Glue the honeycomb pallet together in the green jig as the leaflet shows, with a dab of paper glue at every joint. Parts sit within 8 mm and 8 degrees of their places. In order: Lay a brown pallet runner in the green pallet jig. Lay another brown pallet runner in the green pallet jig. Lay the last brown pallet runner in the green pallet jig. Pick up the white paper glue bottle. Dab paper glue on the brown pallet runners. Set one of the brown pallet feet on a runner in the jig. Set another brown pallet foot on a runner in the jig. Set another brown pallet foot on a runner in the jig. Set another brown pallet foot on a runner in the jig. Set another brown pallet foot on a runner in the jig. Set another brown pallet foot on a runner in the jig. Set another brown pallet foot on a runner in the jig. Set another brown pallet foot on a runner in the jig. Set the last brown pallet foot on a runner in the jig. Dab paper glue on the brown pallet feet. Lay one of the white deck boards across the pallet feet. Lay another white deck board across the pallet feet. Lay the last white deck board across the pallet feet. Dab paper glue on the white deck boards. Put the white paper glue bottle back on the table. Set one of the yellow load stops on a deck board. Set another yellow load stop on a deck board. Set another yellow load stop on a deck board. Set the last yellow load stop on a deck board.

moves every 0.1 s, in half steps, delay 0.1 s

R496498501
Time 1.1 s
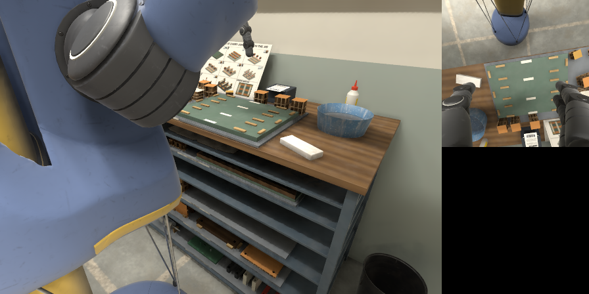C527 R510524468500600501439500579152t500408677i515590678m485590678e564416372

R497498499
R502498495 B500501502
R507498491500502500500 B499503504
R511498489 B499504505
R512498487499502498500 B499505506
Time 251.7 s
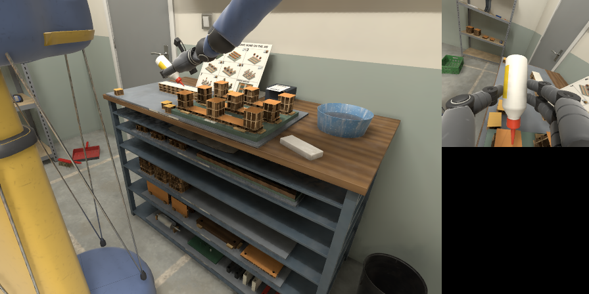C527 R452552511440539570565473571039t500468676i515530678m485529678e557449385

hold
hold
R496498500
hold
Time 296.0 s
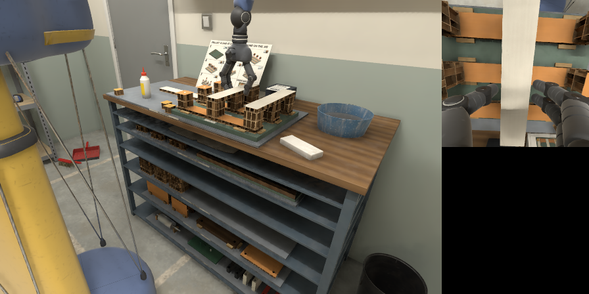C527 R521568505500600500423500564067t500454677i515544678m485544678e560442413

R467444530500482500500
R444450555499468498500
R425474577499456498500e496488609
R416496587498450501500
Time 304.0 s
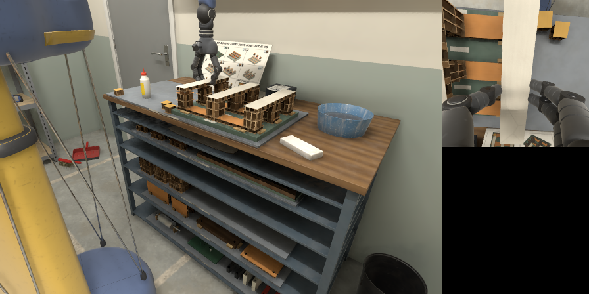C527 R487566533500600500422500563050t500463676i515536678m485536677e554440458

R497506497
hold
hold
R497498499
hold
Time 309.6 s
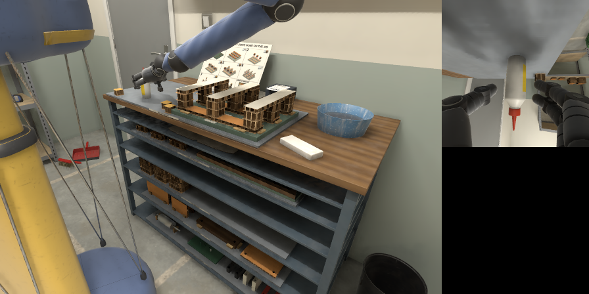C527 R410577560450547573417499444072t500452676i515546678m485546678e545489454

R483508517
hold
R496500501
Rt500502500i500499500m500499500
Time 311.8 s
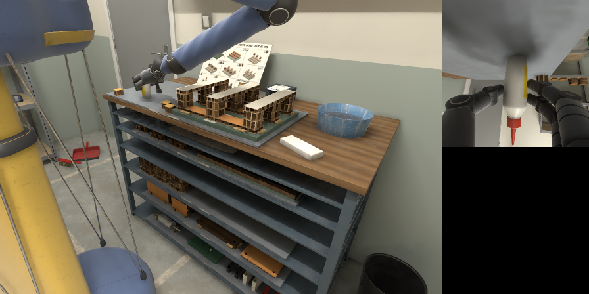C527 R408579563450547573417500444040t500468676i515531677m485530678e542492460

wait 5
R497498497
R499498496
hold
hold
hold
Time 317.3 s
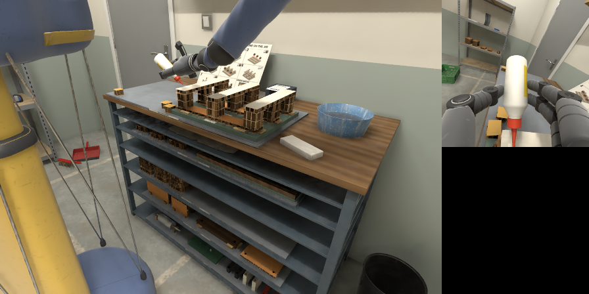C527 R452551508437526573567472568039t500469676i515530677m485530677e557450384

R598494416e477430416
R599496418e473438422
R599498420e473444431
R599498418e473450444
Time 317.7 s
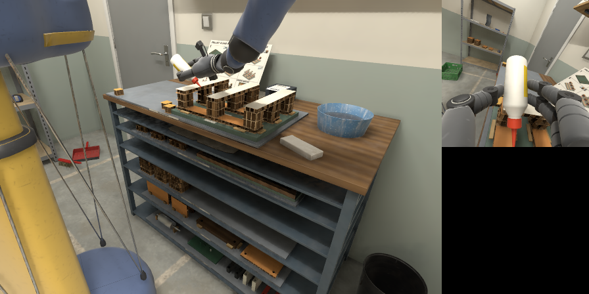C527 R473549491437526573567471568039t500469676i515530677m485530677e552435366

R598500416e476454449
R600498415
R600496417
R598504416
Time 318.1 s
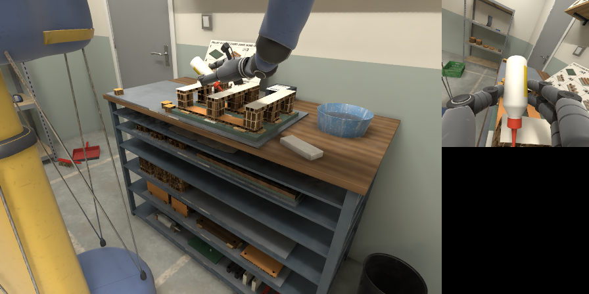C527 R494549474437526573567471568039t500469676i515530677m485530677e546424355

R596502421
R580514431
R560524450
R532528472
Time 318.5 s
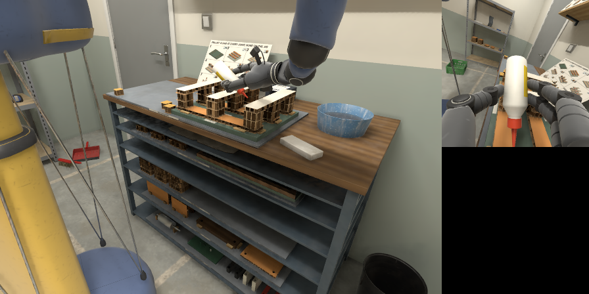C527 R514551458437526573567472568039t500469676i515530677m485530677e543419350

R512524491
R498514501
hold
hold
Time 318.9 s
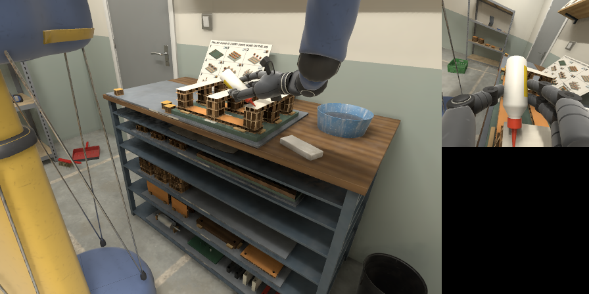C527 R519556454437526573567472569039t500469676i515530677m485530677e545422352

hold
R501478504
R510460515
R536464546
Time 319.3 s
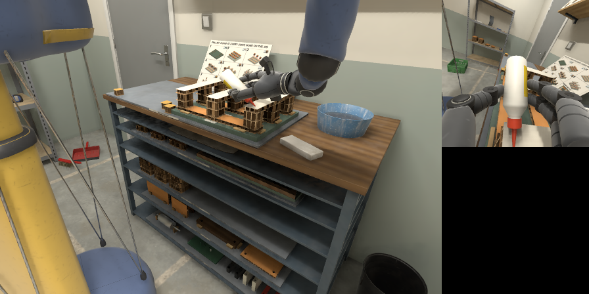C527 R519555455437526573567472568039t500469676i515530677m485530677e545422351

R562480579
R580490599
R585496604
R583496605
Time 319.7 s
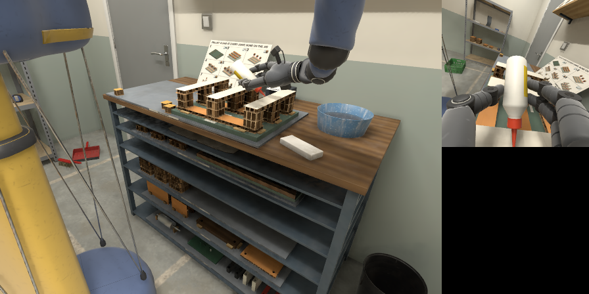C527 R530550468436526573567472569039t500469676i515530677m485530677e546424354

R582496603
R582496603502502499500
R579498600
R566510584500502500500
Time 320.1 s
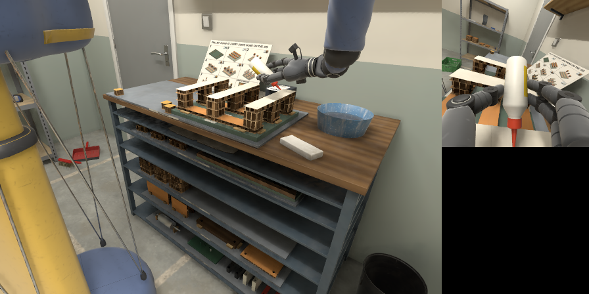C527 R548550490436525573567472569039t500469676i515530677m485530677e552435366

R552520565
R527524536
R507522512
R497512499
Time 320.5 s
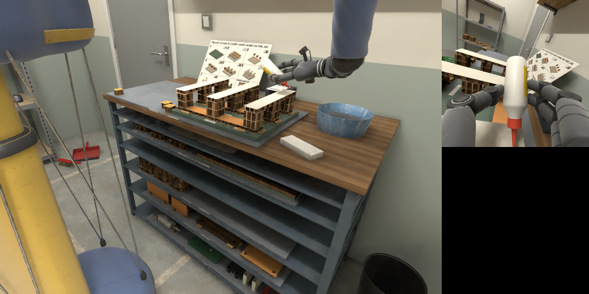C527 R560554505436525573567472569039t500469676i515530677m485530677e556444379

hold
hold
hold
hold
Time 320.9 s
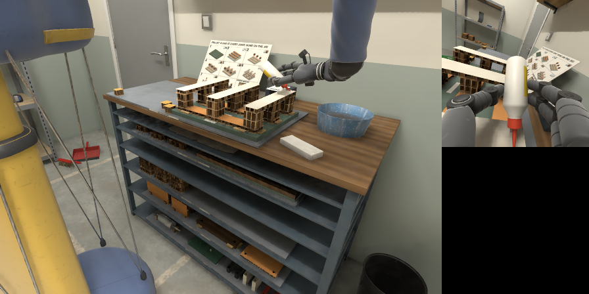C527 R560556505437525573567472568039t500469676i515531677m485530677e556445381

hold
R496494501
hold
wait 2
R492476501
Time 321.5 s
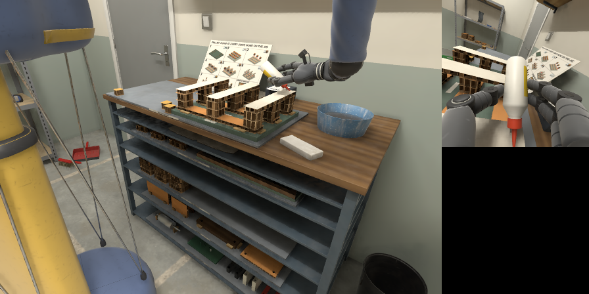C527 R560556505437525573567472568039t500469676i515531677m485530677e556445381

R482460509
R453462534
R421474562503500501500
R401486580
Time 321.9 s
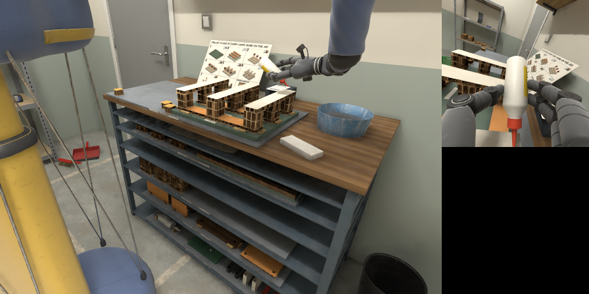C527 R556551508437525573568472568039t500469676i515531677m485530677e556442378

R398492584
R398496584503500501500
R401496580
R396496580
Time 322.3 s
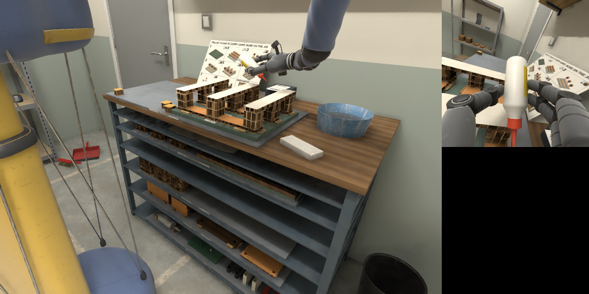C527 R536550525436523574568471568039t500469676i515531677m485530677e557445384

R398494579501500502500e510524558
R396494580e509526565
R394494585503500501500e508530574
R394498585e505534578
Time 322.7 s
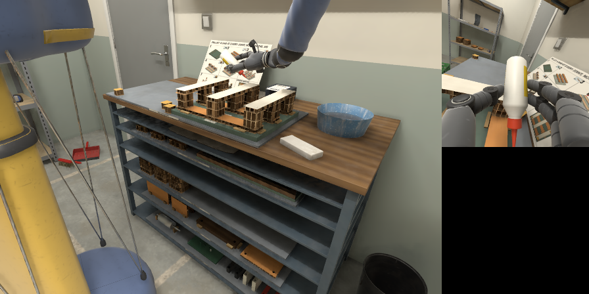C527 R515550542436522574568472568039t500469676i515531677m485530677e559450395

R402500578e502534575
R414508566e500534569
R437520547501502502500e497532564
R463526526e496530545
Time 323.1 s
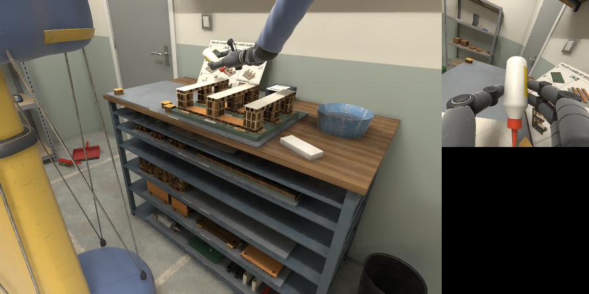C527 R495551559436521574568471568039t500469676i515531677m485530677e559457410

R486522508
R497512497
R499502496
hold
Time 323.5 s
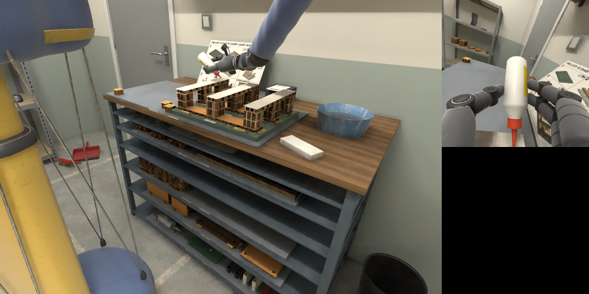C527 R491556563436520574569472567039t500469676i515531677m485530677e559461416

hold
hold
R497496499
R497486499
R497466499
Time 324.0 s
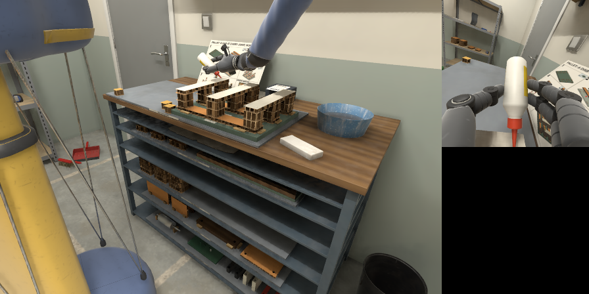C527 R490556563436520574569472567039t500469676i515531677m485530677e559461416

R478458498511492485500
R444464499531480458500
R417482503546470437500
R407502505552466430500e501492545
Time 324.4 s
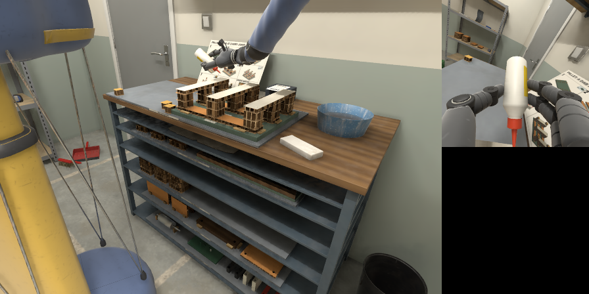C527 R486550562434522572560457568039t500469676i515531677m485530677e559458414

R406514503552466430500
R408518502554464431500
R404520497555460428500
R403518500557458428500e495498562
